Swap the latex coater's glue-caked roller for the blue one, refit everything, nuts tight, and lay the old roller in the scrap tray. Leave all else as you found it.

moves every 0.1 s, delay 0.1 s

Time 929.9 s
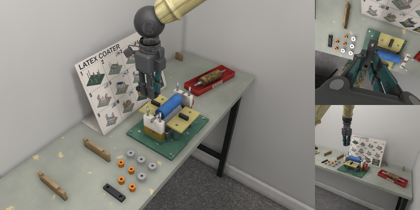C539 R494634435499600500561501579019e596513428

R539499542e536502519
R538499541e536503518
R538501541e534505518
R538505540e532507518
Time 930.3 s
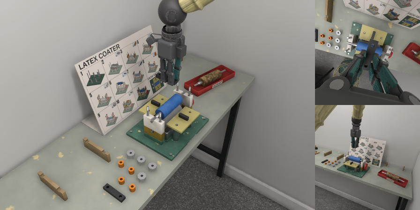C539 R510634453499600500561501579019e612513437

R533515535e523509517
R525529527e509512515
R514536516e497513512
R505534506e489511509
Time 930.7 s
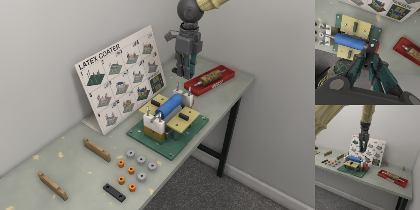C539 R524640468499600499561501579019e623518445

R501526500e488507506
R501516499
R501508499
R500502499
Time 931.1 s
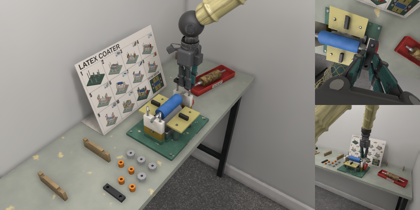C539 R525652470500600500561500579019e619521448

R498500499
hold
hold
R500511499
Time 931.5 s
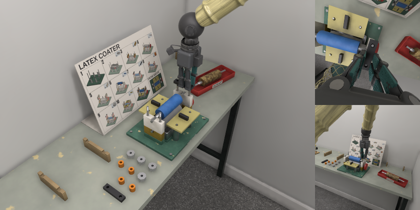C539 R525653470500600500561500579019e618521448

R500523499
R500524500
R499518500
R500508499
